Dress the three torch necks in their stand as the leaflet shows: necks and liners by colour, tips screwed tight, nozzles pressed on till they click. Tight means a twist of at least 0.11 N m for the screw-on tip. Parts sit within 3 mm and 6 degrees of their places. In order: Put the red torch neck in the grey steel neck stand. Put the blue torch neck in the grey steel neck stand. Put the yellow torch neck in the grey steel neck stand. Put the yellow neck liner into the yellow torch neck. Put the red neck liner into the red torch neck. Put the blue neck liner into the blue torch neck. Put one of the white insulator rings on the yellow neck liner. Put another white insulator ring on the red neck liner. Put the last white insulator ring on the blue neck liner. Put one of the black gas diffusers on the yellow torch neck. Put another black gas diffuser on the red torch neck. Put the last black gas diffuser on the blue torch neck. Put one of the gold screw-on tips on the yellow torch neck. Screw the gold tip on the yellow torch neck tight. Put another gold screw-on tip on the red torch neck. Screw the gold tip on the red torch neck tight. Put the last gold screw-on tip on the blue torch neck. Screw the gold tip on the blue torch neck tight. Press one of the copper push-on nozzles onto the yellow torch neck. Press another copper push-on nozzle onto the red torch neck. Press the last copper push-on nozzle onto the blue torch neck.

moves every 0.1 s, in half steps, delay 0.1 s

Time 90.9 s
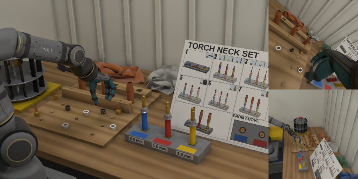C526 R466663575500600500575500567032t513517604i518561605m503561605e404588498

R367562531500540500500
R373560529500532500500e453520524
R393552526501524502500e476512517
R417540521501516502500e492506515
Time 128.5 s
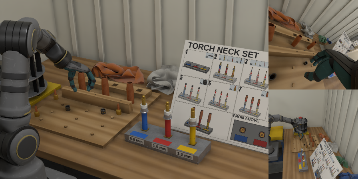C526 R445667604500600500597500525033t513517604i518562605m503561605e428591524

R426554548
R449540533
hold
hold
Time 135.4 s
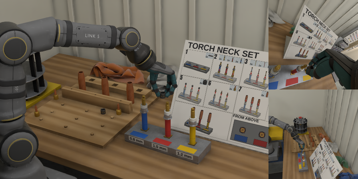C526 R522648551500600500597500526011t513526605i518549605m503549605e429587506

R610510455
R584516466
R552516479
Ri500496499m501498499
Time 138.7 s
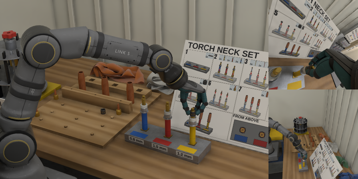C526 R538660544500600500597500526012t513525605i518549606m504550605e443592510

hold
R500502500
hold
hold
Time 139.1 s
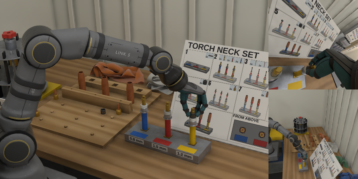C526 R538661544500600500597500526012t513525605i518549606m504550605e443592510

hold
Rt501503499i500498499m500499500
Rt500499500i500499500m500499500
Ri500501500m500501500
Rt500498500i500502500m500502500
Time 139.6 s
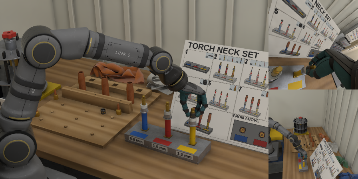C526 R538661544500600500597500526013t513524605i518550606m504550606e443592510

Rt500498500i500503500m500503500
Rt500497500i500503500m500503500
Rt500494500i500509500m500508500
Rt500496500i500507500
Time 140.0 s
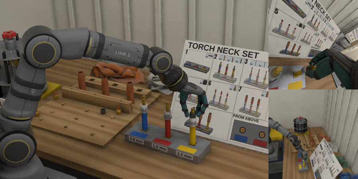C526 R538661544500600500597500526021t513521605i518554606m504554606e443592510

hold
hold
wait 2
R500490500t500501500
R500474500
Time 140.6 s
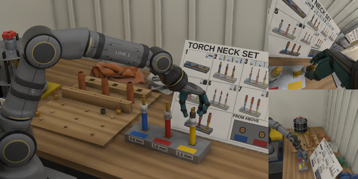C526 R538661544500600500597500526029t513518605i518559606m504560606e443592510

R494452508500502500500
R479432520500504500500
R453430540500508500500
R426440562500510500500
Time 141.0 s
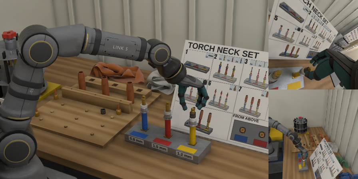C526 R536652546500600500597500524028t513519605i518559606m504560606e439590509

R404464579500516500500
R392486588500520500500
R388504591500524500500
R387516594498528501500
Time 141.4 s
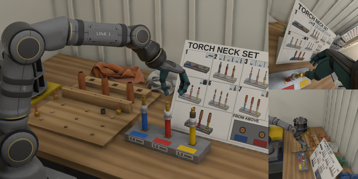C526 R520648559501600500599499515028t513519605i518559606m504560606e431588509

R387526594498532501500
R389534593500534500500
R390542591500536500500
R390546591501538502500
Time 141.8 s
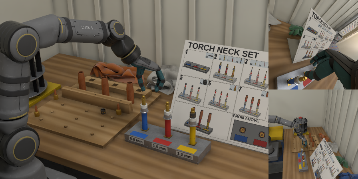C526 R503653573500600500600500498028t513519605i518559606m504560606e428588512

R392550590501538502500
R394556590500536500500
R394562588500532500500
R395566585500528500500
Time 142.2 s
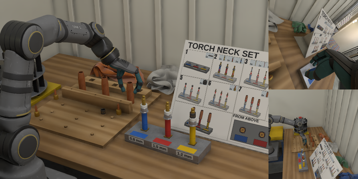C526 R489660585500600500598500481028t513519605i518559606m504560606e429590518

R398568582500524500500
R404568579500518500500
R417564569500514500500
R432554554502510499500
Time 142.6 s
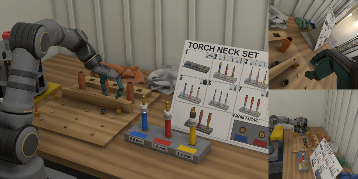C526 R473670597500600499595500469028t513519605i518559606m504560606e431595530

R454540538
hold
R488510510501502502500
hold
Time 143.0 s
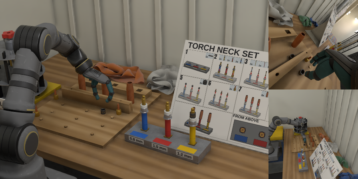C526 R466676604500600500594500466028t513519605i518559606m504560606e430599538

hold
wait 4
R504498499
hold
hold
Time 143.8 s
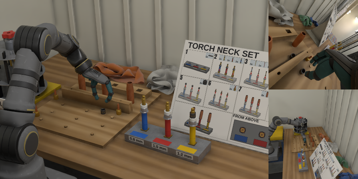C526 R466676604500600500594500465028t513519605i518559606m504560606e430599538

hold
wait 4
R499520498e509504504
R497540497
R497556497
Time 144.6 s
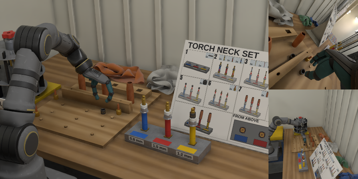C526 R466677603500600500594500465028t513519605i518559606m504560606e431600539

R498560499
R500552500
R500542500
hold
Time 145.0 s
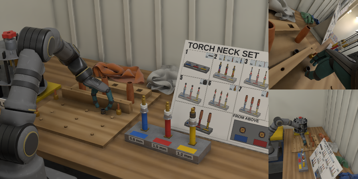C526 R465686603500600500594500465028t513519605i518559606m504560606e432602541

hold
R502504499
hold
hold
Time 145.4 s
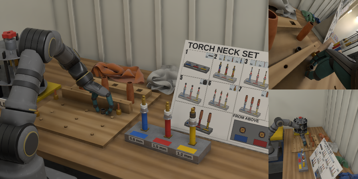C526 R465688603500600500594500465028t513519605i518559606m504560606e432603542

hold
Rt500504500i499496500m500496500
Rt500506500i499494500m500494500
Rt500506500i500494500m500494500
Rt500505500i500493500m500494500
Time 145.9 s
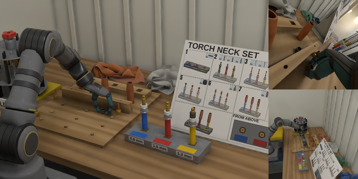C526 R465688603500600500594500465020t513523605i517555606m504555606e432603542

Rt500505500i500494500m500494500
Rt500506500m500494500
Rt500501499i500499499m500493499
Rt500506498i500495498m500498498
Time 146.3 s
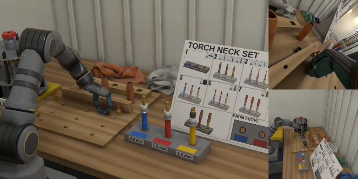C526 R465688603500600500594500465013t513526606i518551606m503550606e432603542

Rt500510497i500493498m500498498
Rt500509498i500495499m500500499
hold
Rt501507498m500498499
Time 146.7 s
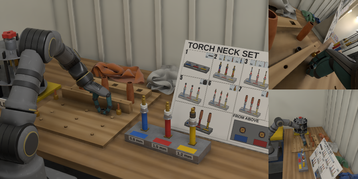C526 R465688603500600500594500465012t512526605i518550606m503550606e432603542

hold
R502496499
R501482498
R507464494
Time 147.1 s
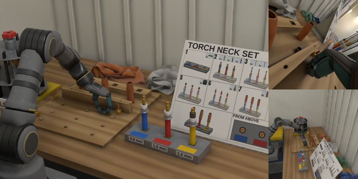C526 R465688603500600500594500465012t512526605i518550606m503550606e432603542

R521440480t502507498i499495498
R542420463
R562406445
R577402433
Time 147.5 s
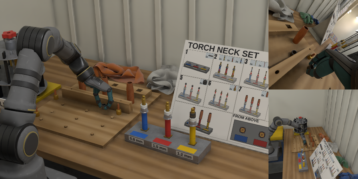C526 R468681601500600500594500465012t513526605i518550606m503550605e432600538

R587404424t501508498i500494498
R593406418t501509498m500497499
R599412414
R601418409
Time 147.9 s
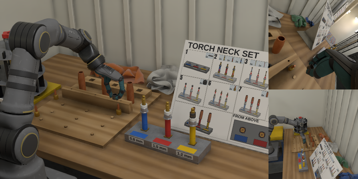C526 R482665589500600500594500465011t513526605i518550605m503550605e431592524

R603426407
R607432406499500498500t500507498
R608442403i499495499
R612450402t500506498m501498499
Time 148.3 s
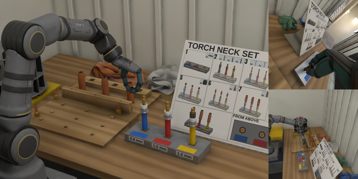C526 R497654575500600500594500465011t513526605i518550605m503550605e430589517

R610464403
R605478406
R586498422
R565512442
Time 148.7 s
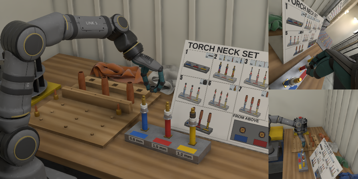C526 R514648561500600500594500466012t513526605i518550606m504550605e432589514

R540516466
hold
Rt501508498
hold
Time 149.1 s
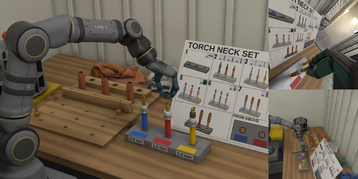C526 R520650555500600500594500465012t512526605i518550606m504550605e434589514

hold
R500500500t502508498
hold
Ri500494498
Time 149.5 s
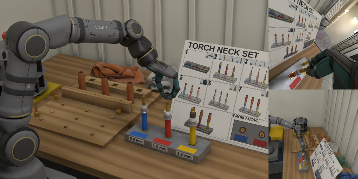C526 R520650555500600500594500465012t513526605i518550606m504550605e434589514

hold
Rt501509498
hold
hold
hold
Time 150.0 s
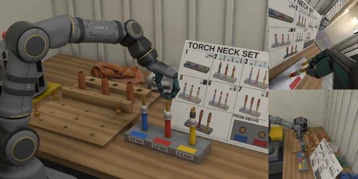C526 R520650555500600500594500465011t513526605i518550606m504550605e434589514

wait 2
R502502501
R503506503
R503510503
R503514503
R502518501
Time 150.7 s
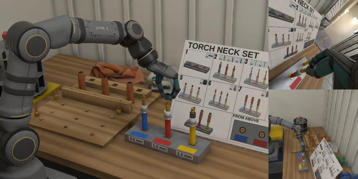C526 R520651555500600500594500465011t513526605i518550606m504550605e434590514

R502520499
R502522499
R500524500
R500526500
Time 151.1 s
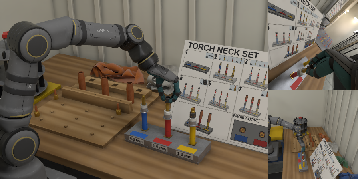C526 R521655555500600500594500465011t513526605i518550606m504550605e435590515

R500526500
R500526500
R500524500
R500522500
